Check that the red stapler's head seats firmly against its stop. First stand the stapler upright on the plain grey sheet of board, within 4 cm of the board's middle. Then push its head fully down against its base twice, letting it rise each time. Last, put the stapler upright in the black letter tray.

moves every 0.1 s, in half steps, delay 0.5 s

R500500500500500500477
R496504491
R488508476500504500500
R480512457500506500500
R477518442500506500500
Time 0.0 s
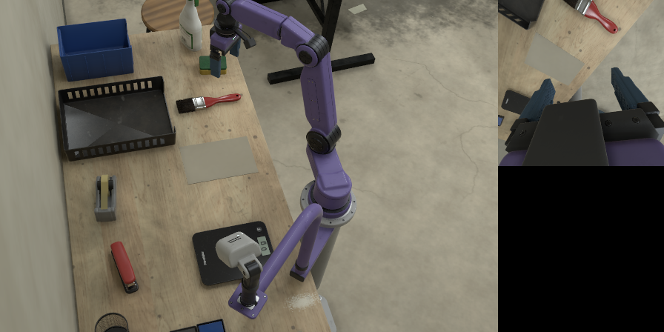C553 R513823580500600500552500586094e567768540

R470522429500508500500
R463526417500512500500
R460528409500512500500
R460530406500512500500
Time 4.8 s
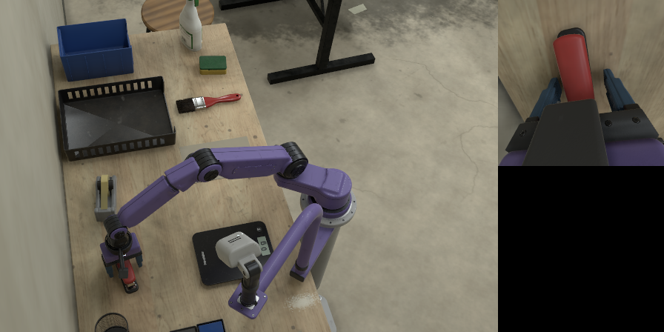C553 R447891446500600500592500540071e501805474

R500500500500500500460
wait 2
R500500500500500500460
R500500500500500500490
R500500500500500500490
R500500500500500500490
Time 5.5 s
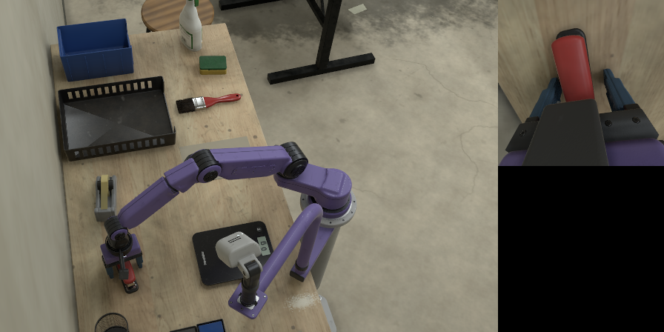C553 R447891446500600500592500540059e501805474

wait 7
R500482500
R501460503
R505442512
R515434524
R530438546500494500500
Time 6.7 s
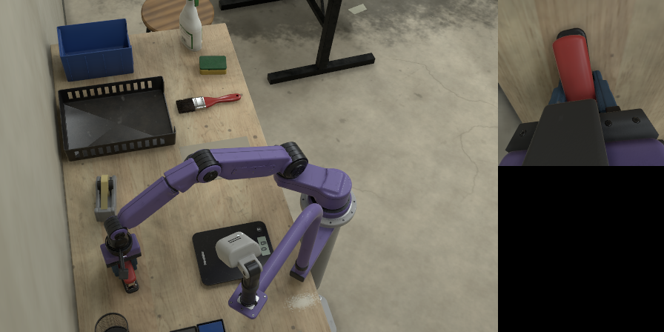C553 R447891446500600500592500540040e501805474

R543450564500488500500
R551472579500484500500
R555488584501484498500
R557496589501484498500
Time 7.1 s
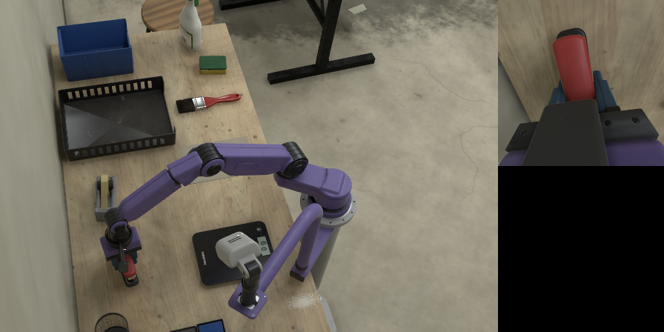C553 R449880449500600500592500540040e505798477

R558498587501484498500e547468561
R558500587501484498500
R556498587500484500500
R556498587500484500500
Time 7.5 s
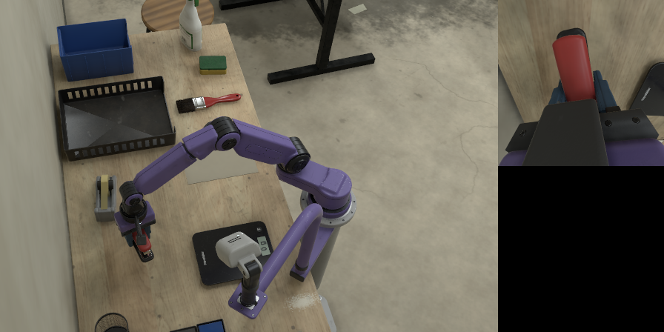C553 R459873465499600500587501550040e515786490

R556498587501484498500
R555498588501486498500
R555500588500486500500
R558500587500484500500
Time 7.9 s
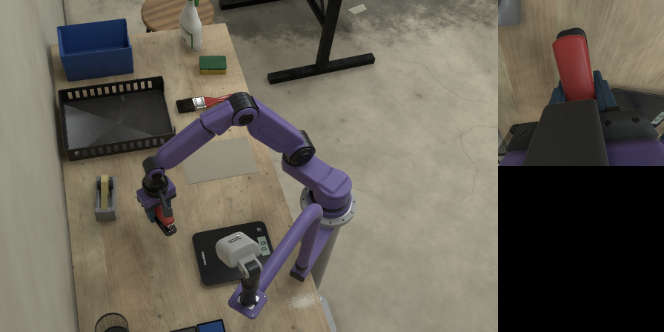C553 R470873482500600500581500559040e522781500

R558498587501484498500
R556498587503484499500
R556498587502484501500
R555502584500486500500
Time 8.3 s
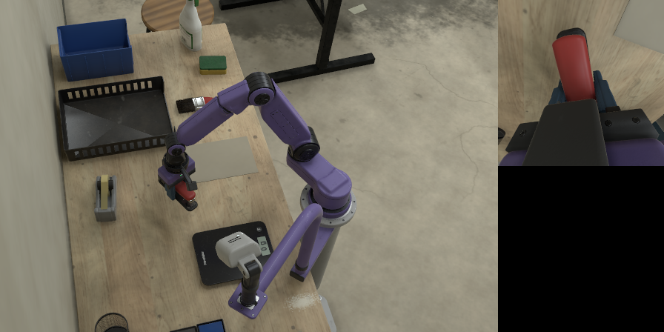C553 R484873504500600500572501569040e536774514

R552506580501486498500
R544512571500488500500
R539520559500492500500
R528528545
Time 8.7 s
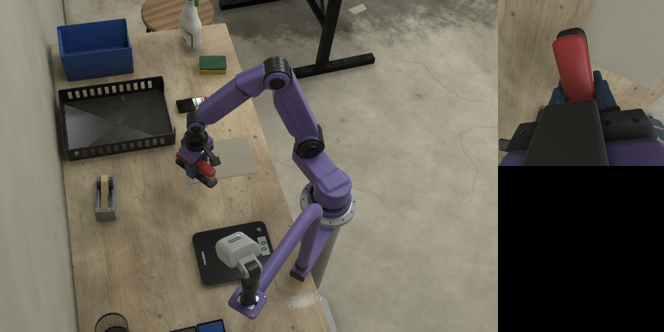C553 R495873521500600500564500577040e544771521

R520532531
R513530518
R505524507
R503514504
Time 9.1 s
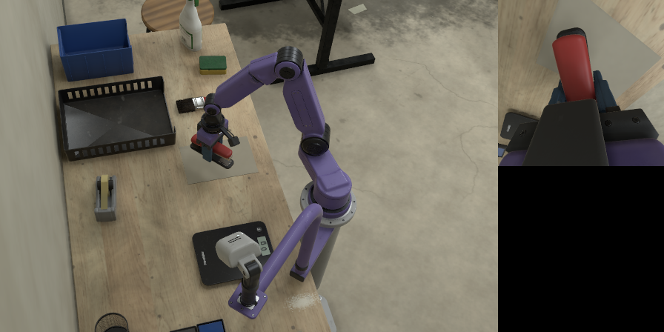C553 R506876538500600499556501583040e552770529

hold
hold
hold
R498510499500498500500e495510504
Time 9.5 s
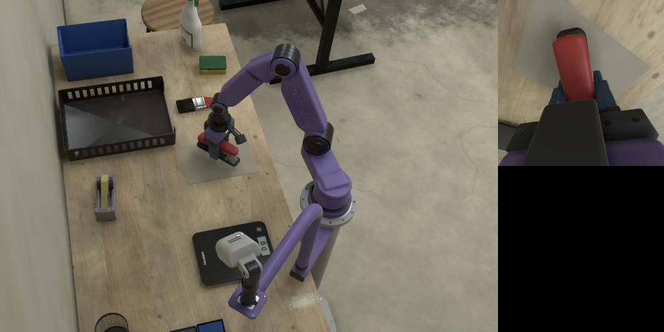C553 R510883544500600500555500583040e550771534

R498522499
R500526500
R501524498
R500518500
R500512500
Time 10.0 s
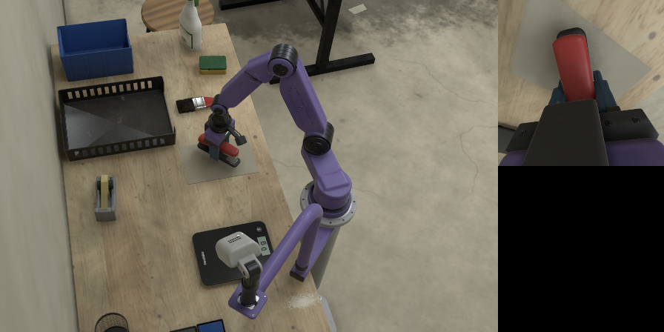C553 R510884544500600500555500583040e548773535

hold
hold
R500502500500500500519
hold
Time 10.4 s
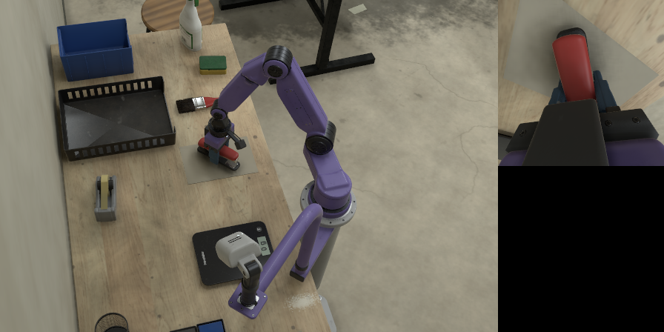C553 R510889544500600500555500584040e545775536

hold
hold
R500496500
R500476500
R500454500
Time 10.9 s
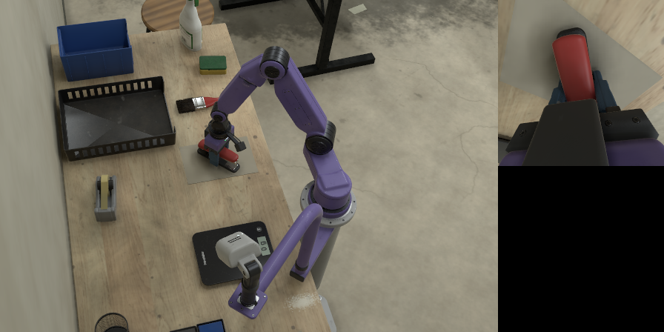C553 R510891544500600500555500584040e544776536

R502436496
R508432493500500500460
R524450485500500500460
R537474477500500500460
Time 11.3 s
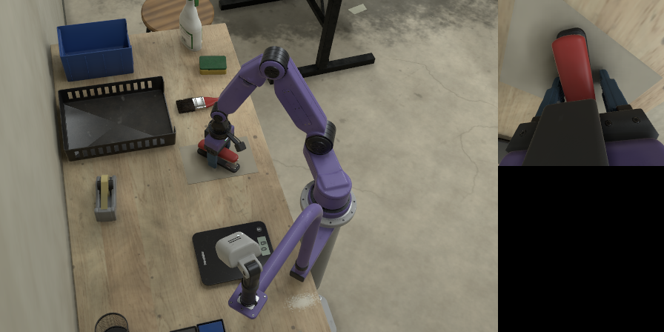C553 R510890544500600500555500584059e545775535

R538490475500500500460
R531500480501502498474
R517504489
R505502496498500499500
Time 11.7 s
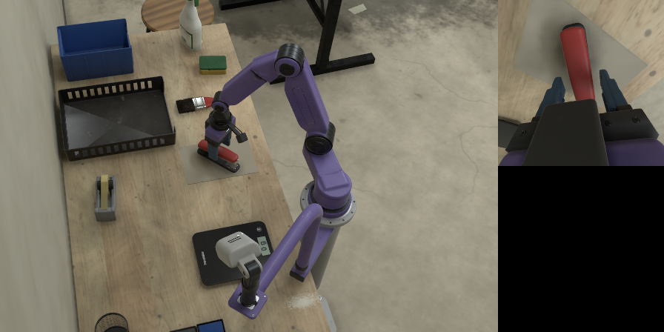C553 R511878543500600500555500584059e554770533

R500500500
hold
hold
hold
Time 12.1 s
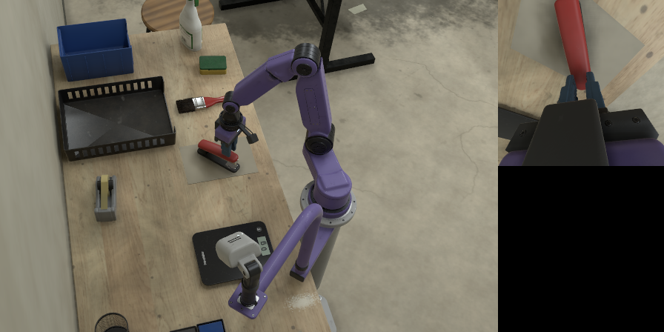C553 R519875538500600501555499583019e563767530

hold
R500512500
R501524498
R504526497
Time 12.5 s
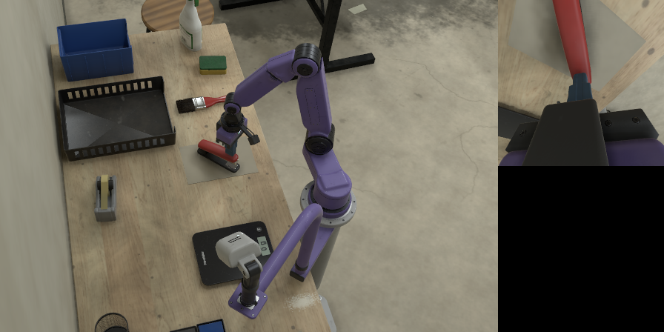C553 R519875538500600500555500583000e563767530

R504524497
R503520499
R500516500
R500514500
R500516500
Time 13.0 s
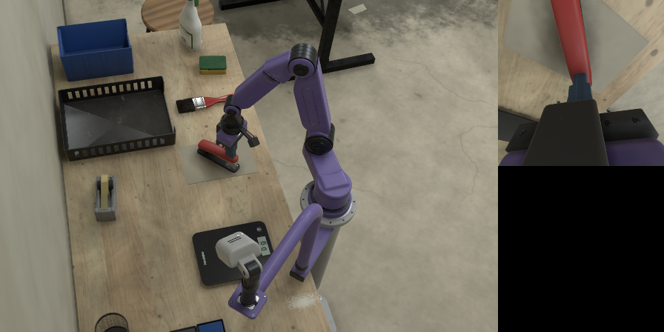C553 R520879538500600500555500583000e559768530

hold
hold
R499498502
R498482504
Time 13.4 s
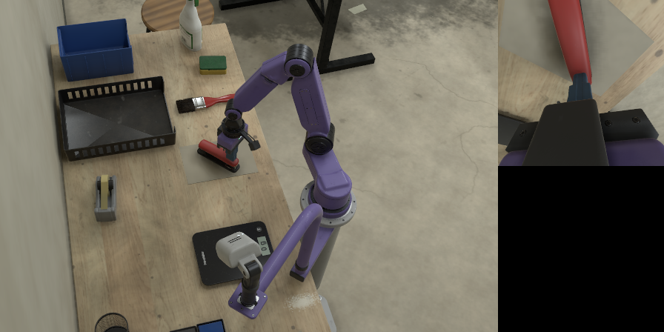C553 R520881537500600500555500583000e558768531

R496468503
R496466503
R497478501
R500494500
R500512500
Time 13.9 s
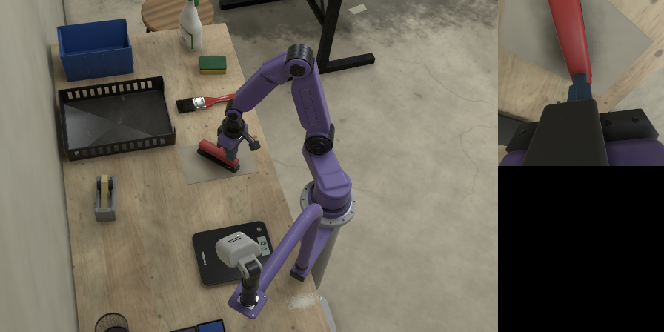C553 R520880538500600500555500583000e560768530

R501526498
R504530497
R505528498
R503522499
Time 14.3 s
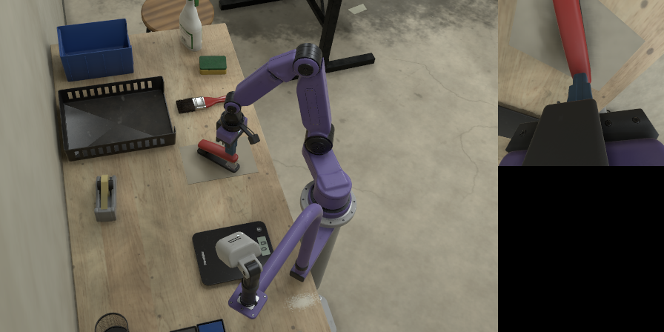C553 R519874538500600500555500583000e563767530

R500518500
R500514500
R500516500
hold
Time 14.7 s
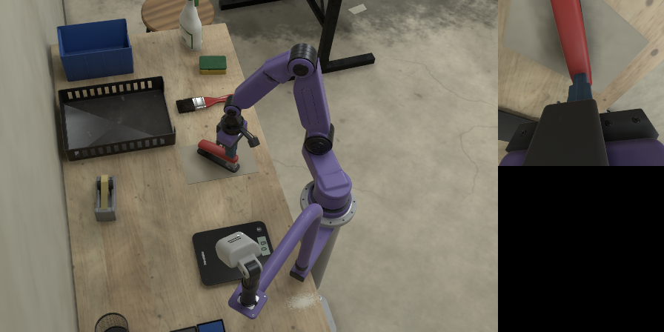C553 R520879538500600500555500583000e559768531

hold
R499500502
R496486503499500497540
R496474503500500500540
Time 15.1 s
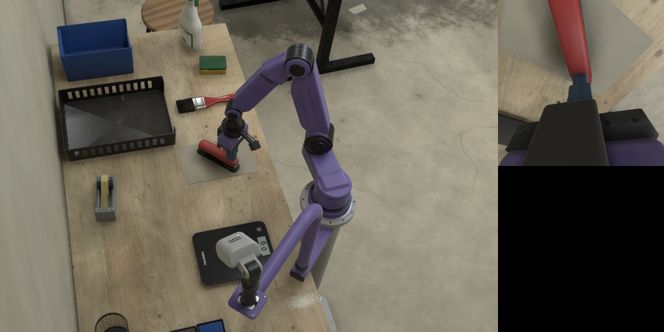C553 R520881537500600500555500583000e558768531

R496472503500500500540
R499478502500500500540
R499484502500500500531
R500492500
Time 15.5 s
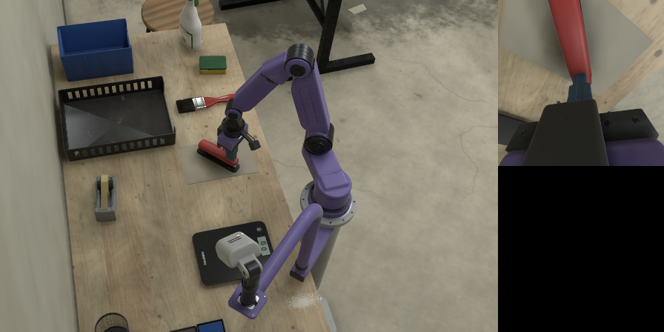C553 R520880538500600500555500583000e558768530

hold
hold
hold
R485510510
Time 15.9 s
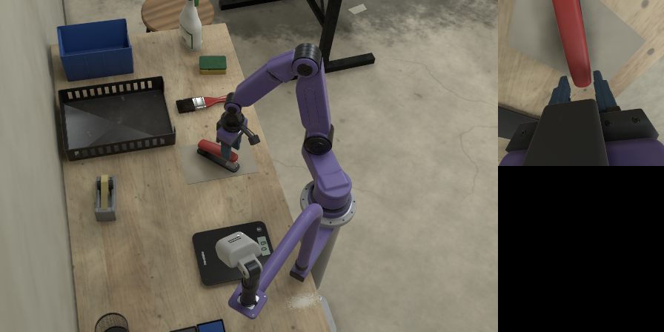C553 R519874538500600500555500583059e563767530

R472524519500498500500
R465538522
R465548522
R474550518e448530520
R485546510
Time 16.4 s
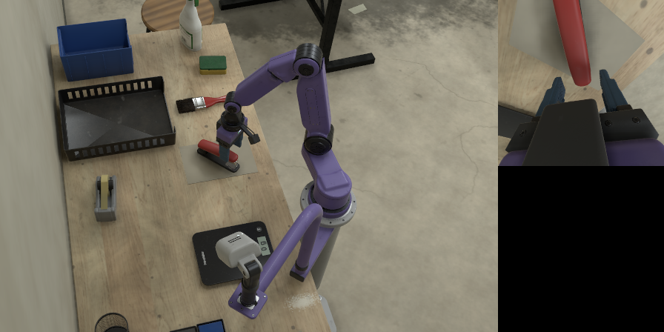C553 R518875539500600500555500583059e562767530

R493538505
R496528503
R498514499
hold
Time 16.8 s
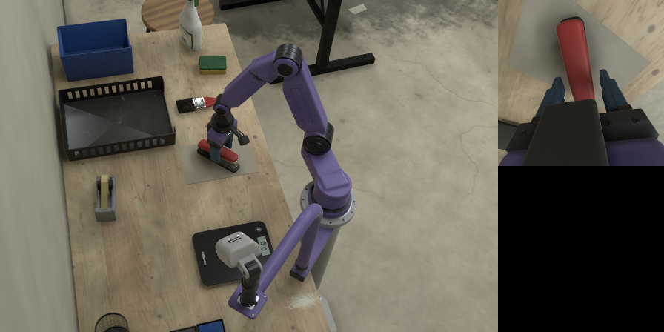C553 R511885543500600500555500584059e549773534

hold
R500500500500500500460
R500500500500500500460
R500500500500500500460
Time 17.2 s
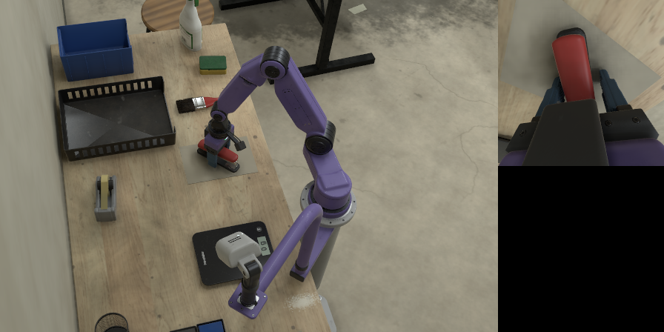C553 R510891544500600500555500584059e544776536

R500500500500500500460
R502500501500500500490
R502500501500500500490
R500500500500500500490
hold
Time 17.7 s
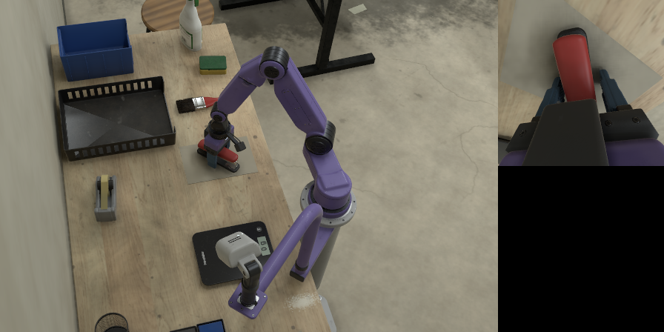C553 R510891544500600500555500584047e543776536

hold
hold
hold
R499480502
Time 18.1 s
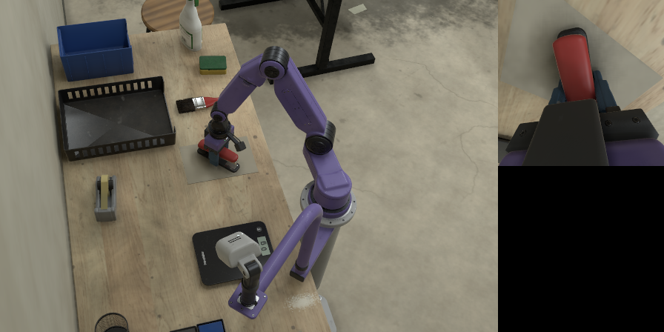C553 R510891544500600500555500584040e544776536

R494456503
R484438509
R472430514
R449432527500504500500
R429440539500508500500
R415460548500508500500
R406478552502508501500
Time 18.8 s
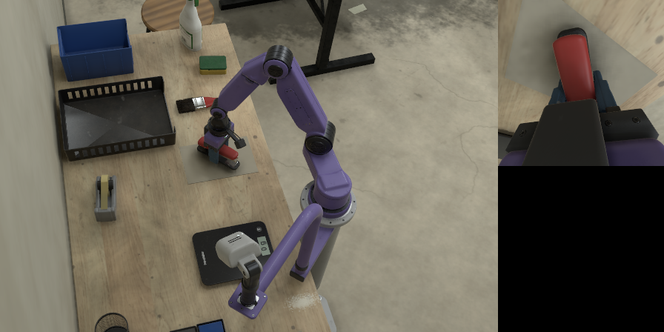C553 R509885544500600500555500584040e549773535

R404492553502510501500
R404498553502510501500
R404498553502508501500
R406498552501508503500
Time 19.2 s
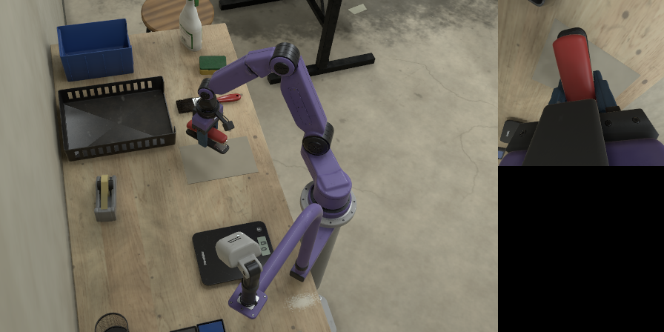C553 R499872550500600500557500582040e549772535

R414500547501508503500
R424502541502506501500
R435504533502504501500
R446508528
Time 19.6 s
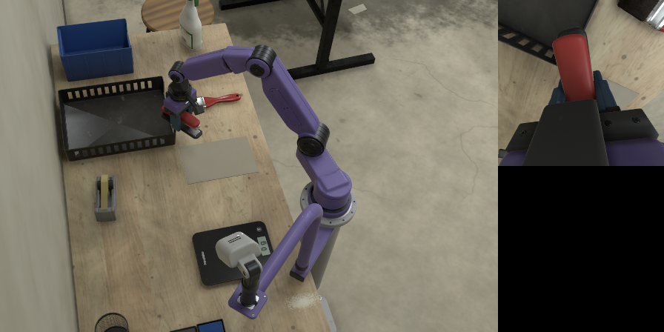C553 R478869562501600500563500578040e533781541

R461512522501502503500
R474512515
R485508508
R495502502500500500500
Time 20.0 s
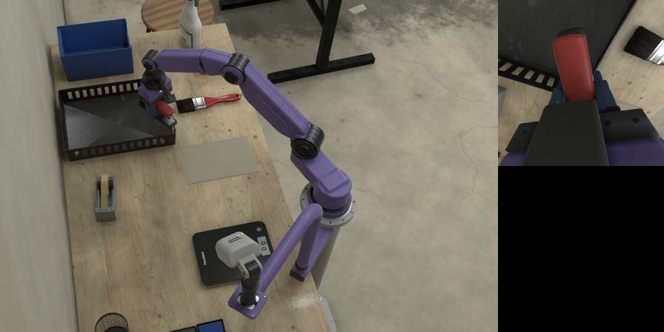C553 R459869572501600500567500574040e518794546

hold
hold
R500516500e502510505
R500536500
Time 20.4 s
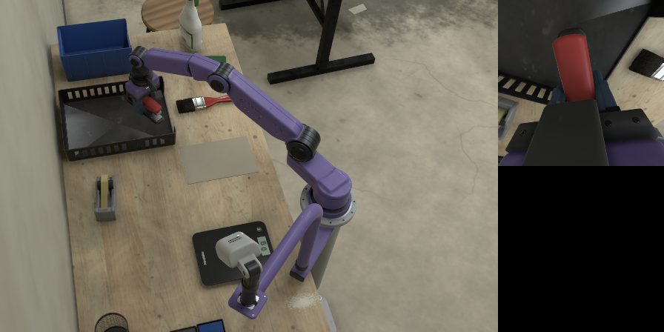C553 R450872577500600500568500573040e510805548

R502550501
R500556500
R500552500
R500544500
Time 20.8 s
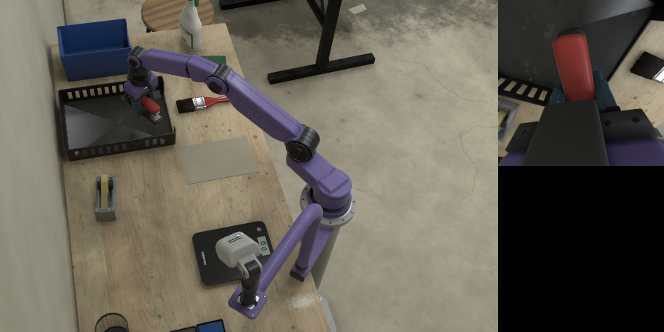C553 R450874577500600500568500573040e510806548

R500530500
R500520500
hold
hold
